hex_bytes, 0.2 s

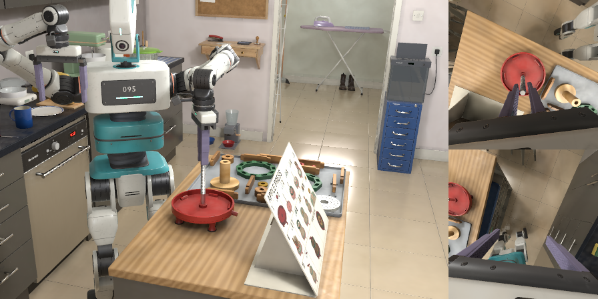R -512 418 1555, 0 100 0, -100 0 7, 128. L -55 586 1463, 0 100 0, -30 0 96, 24. Base. Camera 1679, 1 35 94, 100 -2 0

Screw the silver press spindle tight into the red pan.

80080080080080080000080B7F67FF800800800FFC800800800
